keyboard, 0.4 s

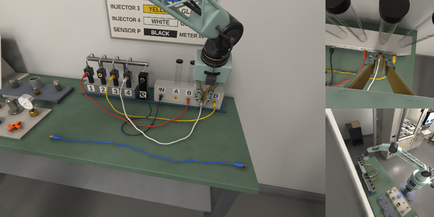R 192 437 629, 6 95 32, 99 0 -16, 12. Base. Camera 508, 2 61 79, 100 -3 0

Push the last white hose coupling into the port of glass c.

> z14
